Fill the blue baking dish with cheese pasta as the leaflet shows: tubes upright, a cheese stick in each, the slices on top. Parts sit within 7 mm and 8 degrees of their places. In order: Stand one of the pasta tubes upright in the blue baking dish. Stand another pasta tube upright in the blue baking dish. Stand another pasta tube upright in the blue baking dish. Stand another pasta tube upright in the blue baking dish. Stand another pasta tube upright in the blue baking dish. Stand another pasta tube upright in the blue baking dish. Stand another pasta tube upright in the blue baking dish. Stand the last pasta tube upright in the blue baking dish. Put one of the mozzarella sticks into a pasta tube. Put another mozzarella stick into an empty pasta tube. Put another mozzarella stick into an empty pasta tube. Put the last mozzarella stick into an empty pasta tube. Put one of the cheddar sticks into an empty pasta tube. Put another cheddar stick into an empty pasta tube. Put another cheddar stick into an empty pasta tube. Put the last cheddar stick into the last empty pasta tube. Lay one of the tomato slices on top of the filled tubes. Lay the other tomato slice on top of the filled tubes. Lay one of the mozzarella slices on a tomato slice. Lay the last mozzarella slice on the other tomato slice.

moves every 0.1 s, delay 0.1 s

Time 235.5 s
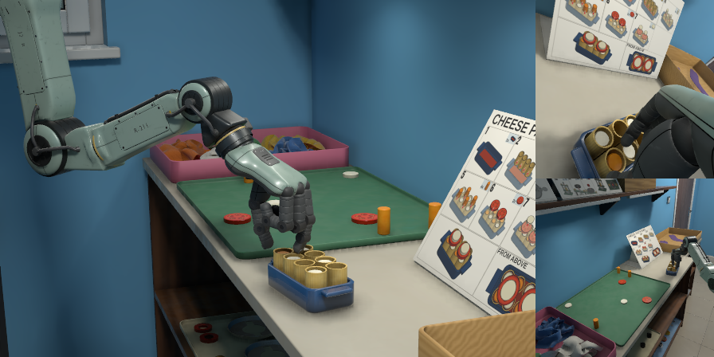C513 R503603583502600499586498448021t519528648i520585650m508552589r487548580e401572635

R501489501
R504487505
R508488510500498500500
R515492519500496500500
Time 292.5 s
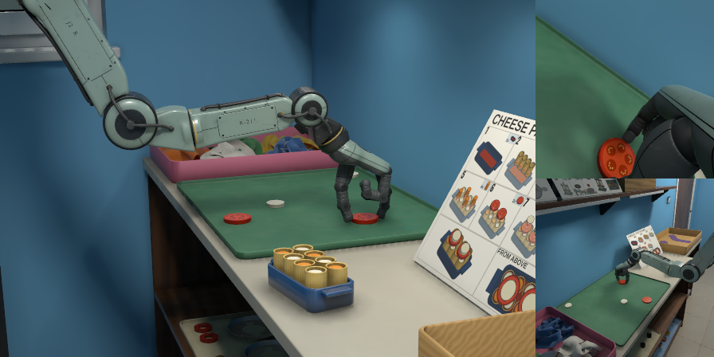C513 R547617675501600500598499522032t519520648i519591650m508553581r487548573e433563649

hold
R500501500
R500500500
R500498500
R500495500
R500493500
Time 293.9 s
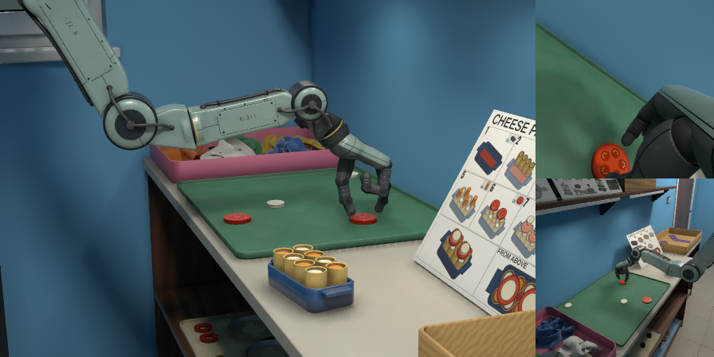C513 R547614674501600500598499522023t520526648i520586649m508553580r487549571e433563649

R500503500t499500501i499500501
Rt500503501i500498501
Rt500505500i501495500r500500502
Rt500506500i501494500
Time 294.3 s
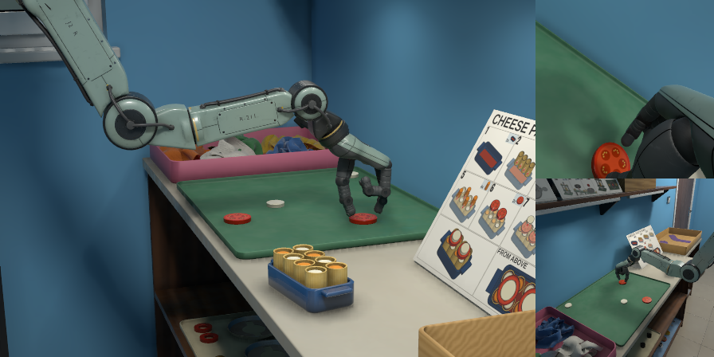C513 R547614674501600500598499522022t520527649i520585650m508552589r487548580e433563649

Rt500506500i501494500
Ri500495500
Rt500505500i500495500
Rt499505500i500495500
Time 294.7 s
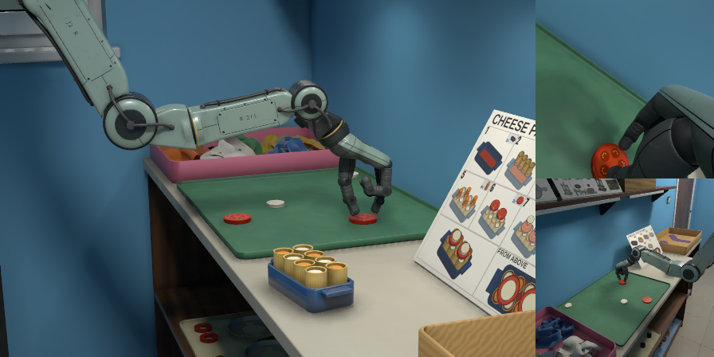C513 R547613674501600500598499522011t520535649i521578650m508552590r487548580e433563649

Rt500505500i501495500
Rt500505500i501495500
Rt500499500i500502501
Rt499483503i498520503
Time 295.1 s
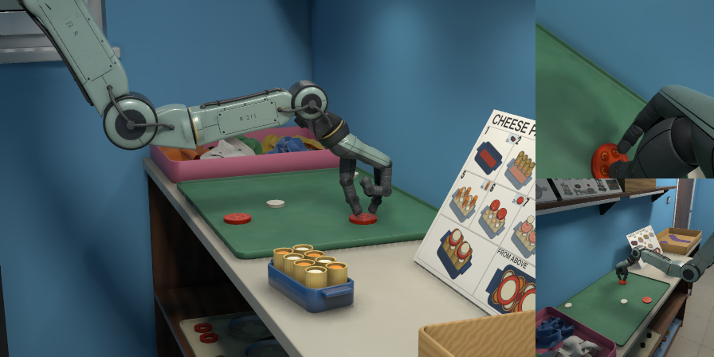C513 R547614674501600500598499522002t520541649i522572650m508553590r487548580e433563649

Rt500467502i498539501
Rt500454498i499537499
Rt501464497i500531496
Ri500517497
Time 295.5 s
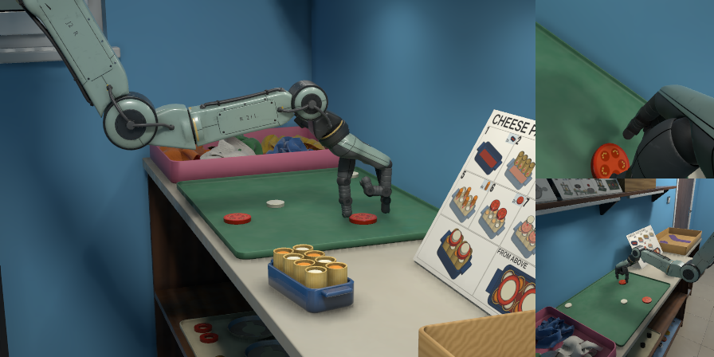C513 R547614674501600500598499522050t519510651i520607652m508553590r487548580e433563649

Rt500491498i500510497
hold
hold
hold
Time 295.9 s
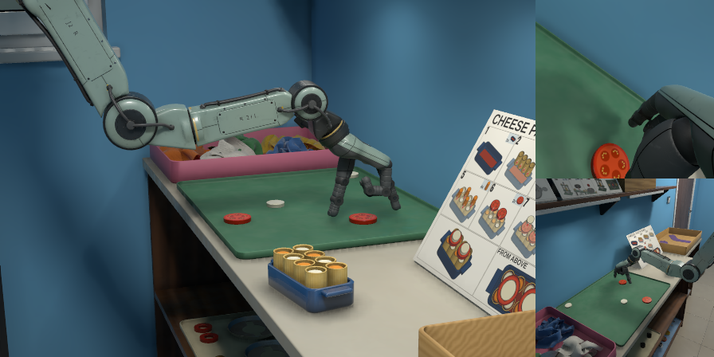C513 R547614674501600500598499522082t520488648i520624648m508553590r487548580e433563649

R499500500i500498501
R497500501t500503501i500490502
R495500501500499501500t500507501i500487502
Rt500510501i500486501
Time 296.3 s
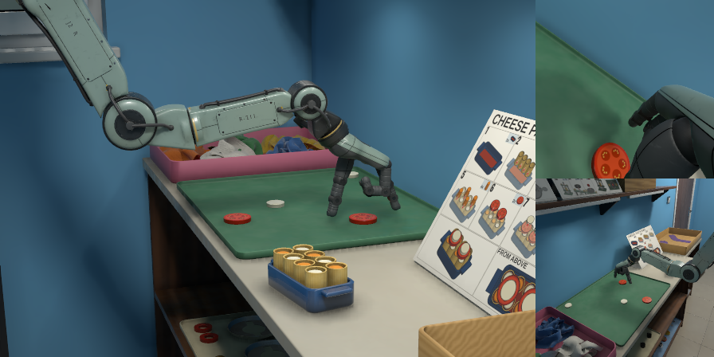C513 R547614675501600500598499522081t519487648i520622649m508553590r487548580e432564649

Rt500511501i500489500
R500500500t500510500i500490499
Rt500511500i500490493
Rt500510500i500496499
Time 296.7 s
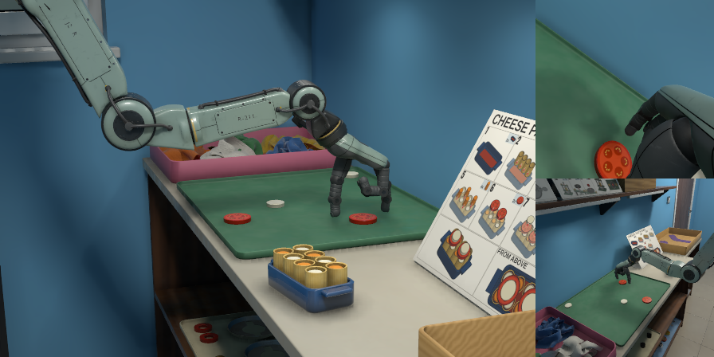C513 R546614675500600500597500523059t519500649i520604650m508553590r487548580e432564649

Rt500508497i500497495
Rt500506495i500499499
Rt500501500i500494496m500500498r500500498
Rt500497502i500500499m500500499r500500499
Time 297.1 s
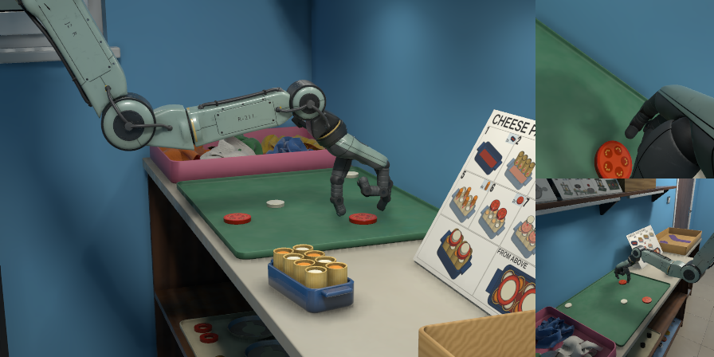C513 R546614675500600500597500523043t520512646i520597645m508553590r487548580e432564649

Rt500501498i500501499r500500501
Rt500504499i500501500r500500501
Rt500501500i500501499m500500501
Rt500501497
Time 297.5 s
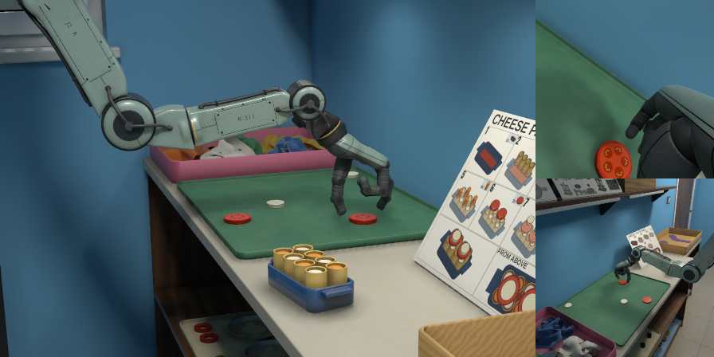C513 R546614675500600500597500523042t520513646i520597644m508553589r487548580e432564649

Rt497501496i500501500
R500501500500500501500t499501496
R501503500499500503500t500500498
R501504500499500504500
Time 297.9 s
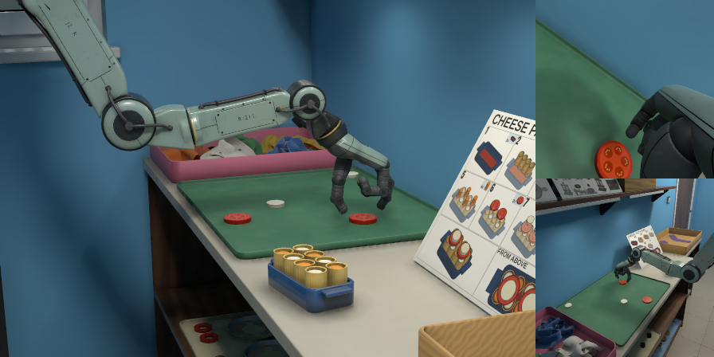C513 R546614675500600500597500523041t518515643i520598643m508553590r487548580e432564649

R501505500499500504500
R501504500
R500503500
hold
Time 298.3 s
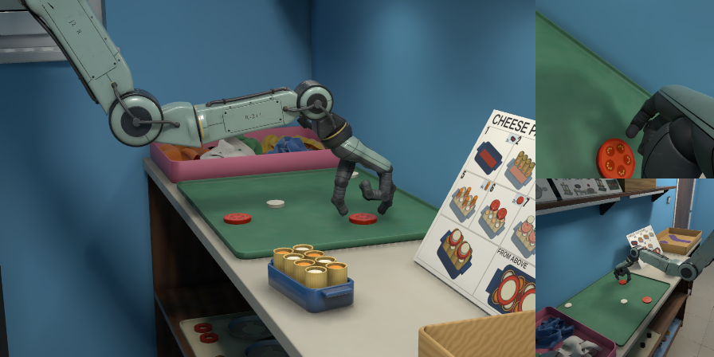C513 R546616675494600498597506523042t519514642i520598643m508553590r487548580e436562650

R500501500
R500501500
R500501500
R500501500
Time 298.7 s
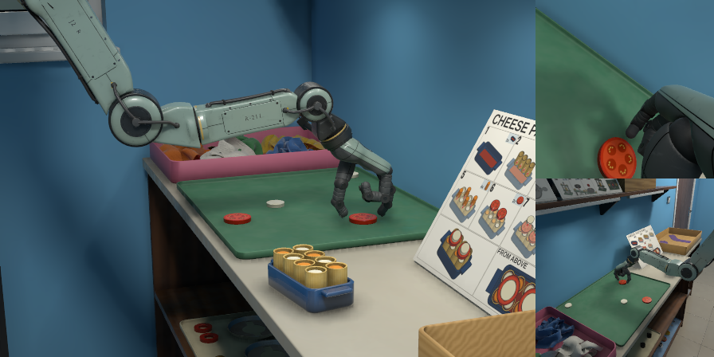C513 R546616675495600498597506523042t519514642i520598643m508553590r487548580e436562650

R500501500
R500501500
hold
R500501500
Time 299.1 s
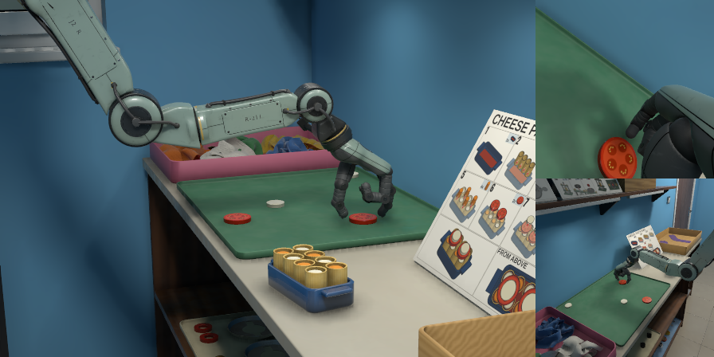C513 R546617675495600498597506523042t519514642i520598643m508553590r487548580e436562650

hold
R500501500
R500501500
R500501500
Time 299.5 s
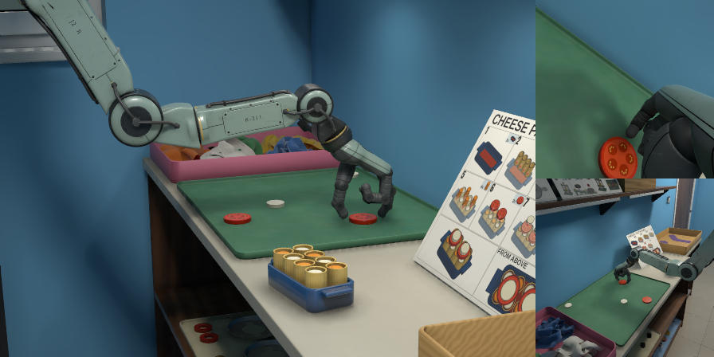C513 R546617675495600498597506523042t519514642i520598643m508553590r487548580e436562650

R500501500
R500501500
R500501500
hold
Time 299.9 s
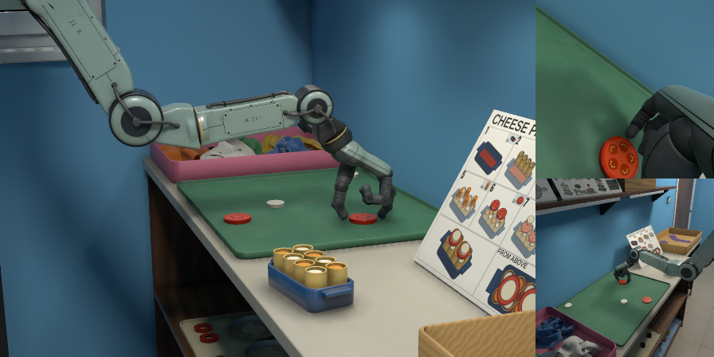C513 R546618675495600498597506523042t519514642i520598643m508553590r487548580e436562650

R499501500
hold
R500502499
hold
R500500500
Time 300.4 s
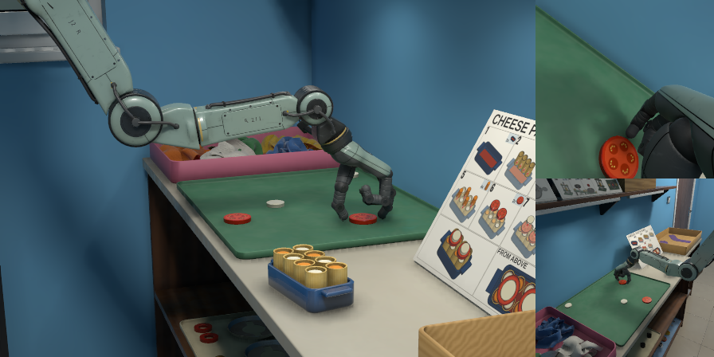C513 R546618674495600499597505523042t519514642i520598643m508553590r487548580e435562649

Ri499500500
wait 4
Rt500502497i500498497
R499501500t500503500i500498500m500500499
R499501500501501498500t501506499i501495499m500500497r500500497
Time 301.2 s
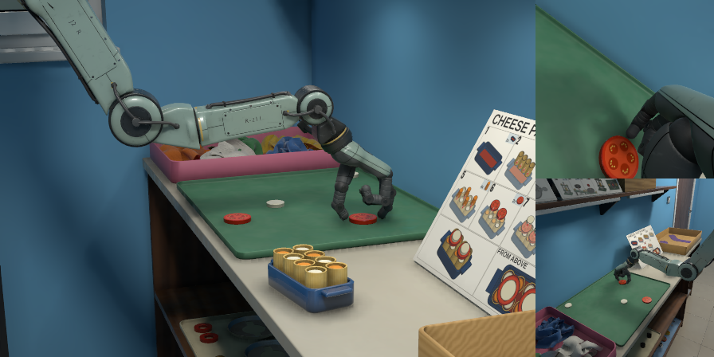C513 R546618674495600498597506523039t519516640i519596642m508553590r487548580e436562650

R499501500501501497500t501506499i501494499m500499496r500500496
R499501500500500497500t500499500i500501500m500500501r500500501
R500501500t499500500i500500501m500500501r500500501
R500502500t500502500i500499500m500500497r500501498
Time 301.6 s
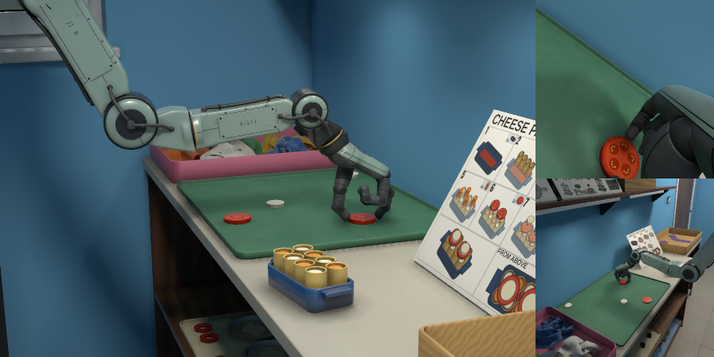C513 R546619674498600499598502522035t520519640i520593642m508552588r487548578e433563649

R500502500i501496499m500500496r500500496
R500503500t501503499m500500496
Rt500501499i500499499m500500496r500500497
Rr500500497
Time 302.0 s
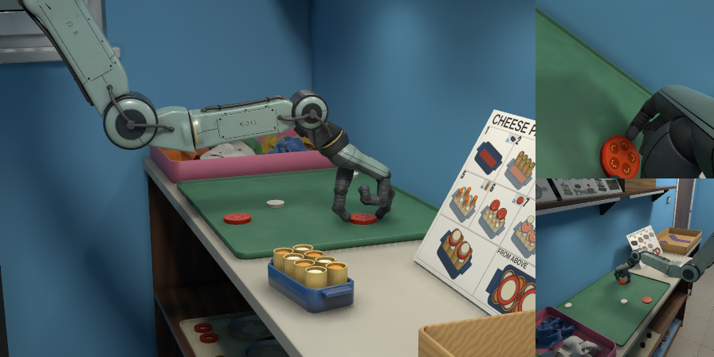C513 R546619674499600499598501522033t520520640i520592641m508552584r487548575e433563649

Rm500500497r500501497
Rt500502499m500501498r500501498
Rr500501498
Ri500498499r500501499
Rm500500499
Rr500501499
Rt500501499
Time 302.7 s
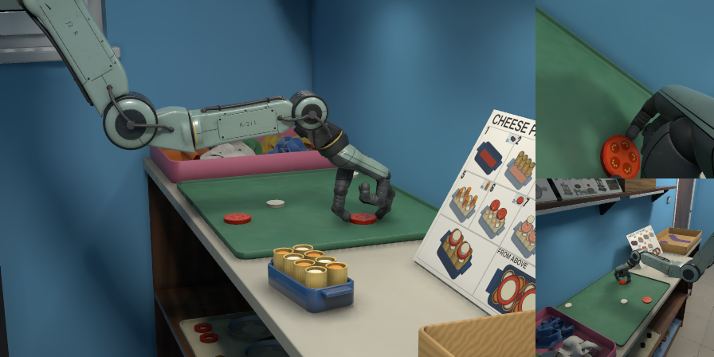C513 R546619674499600499598501522033t520521639i520592640m508553579r487551570e433563649

Ri500499499
R500501500500499500500t500500499i500500499m500500501r500499501
R500502498501494500500t500499500m500500502r500499502
R501502496501489499500t500499500i500501500m500500503r500499503
R501502496501487498500t500499499m500499504r500499503
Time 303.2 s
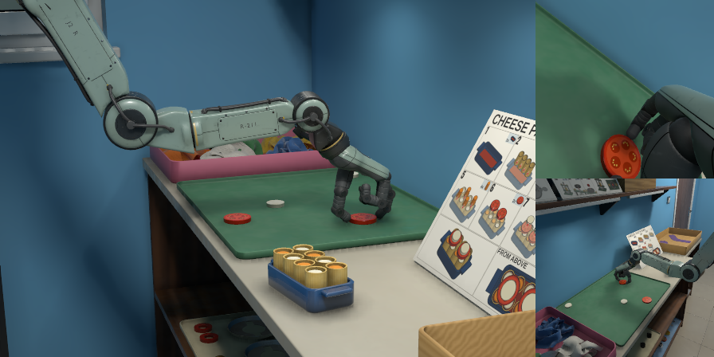C513 R546620674499600500596501528034t520520638i520593639m508553580r487550571e433563649

R501502496501487498500r500499503
R501502497500492499500m500500503r500499503
Rt499498501m500500503r500500503
Ri500501500
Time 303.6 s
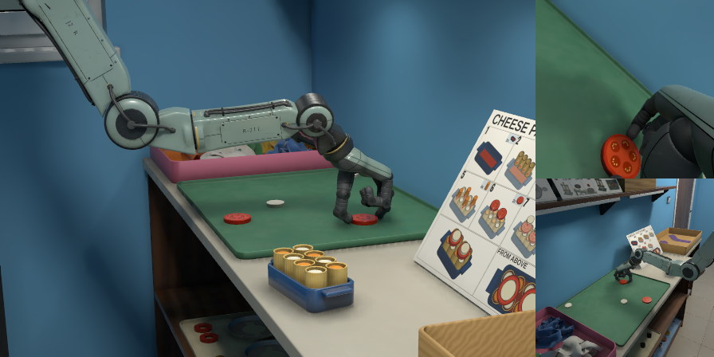C513 R546620673501600500591499542034t521519637i520593639m508552584r487549575e435563647

R500502499m500500502r500500502
hold
Rt500497501i500501500m500500503r500499503
Rt499497501
R500500500r500500502
Rt499496501
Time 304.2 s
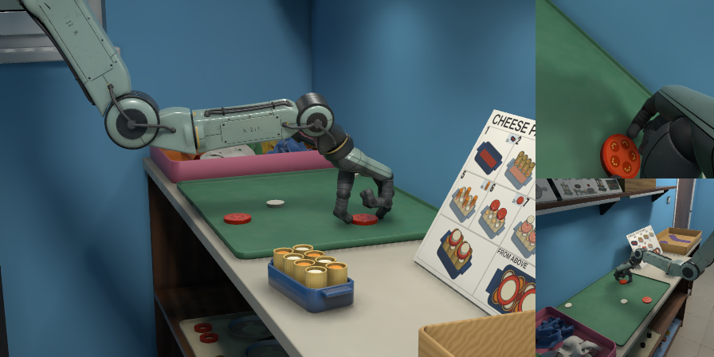C513 R546620673501600500591499542035t521519637i520595639m508552589r487548579e435563647

Rt499497501
R500501500
Rt499497501
Rt501502496i501498496
Rt502505491i502495492
R500501500500500500500i501495492
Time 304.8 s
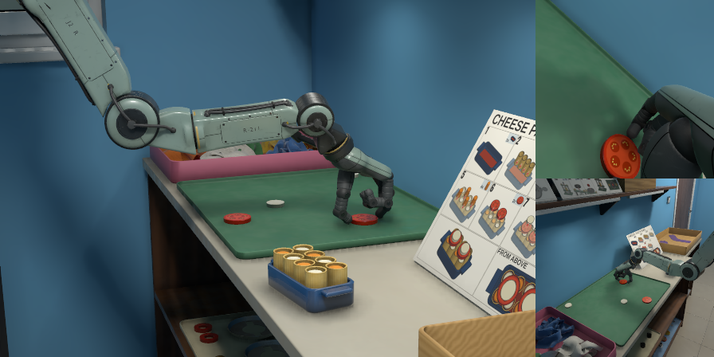C513 R546620673501600500591499542035t520519636i521593636m508552589r487548580e435563647

R500499501500500501500t501504495i501496496
Rt500502500i500500499
R500500500t500500502i500499500m500500499r500500499
R500502500t500501500i500498499m500500497r500500497
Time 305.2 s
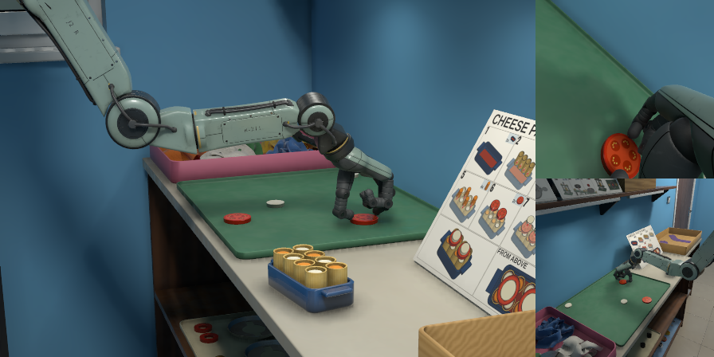C513 R546620673500600500591500542028t521523630i522589631m508552589r487548580e435562647

Rr500500496
Rm500500497
R499501500m500500497r500501497
R500502500t501502499i500498501
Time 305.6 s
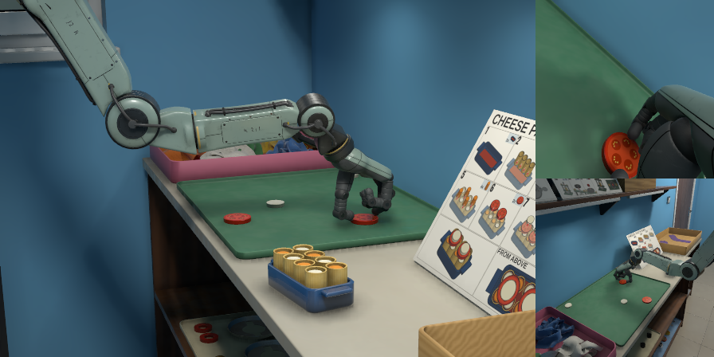C513 R546620673500600500591500542027t521524629i522587629m508552586r487549576e435562647

R500502500i500498500
hold
hold
Rt500502499
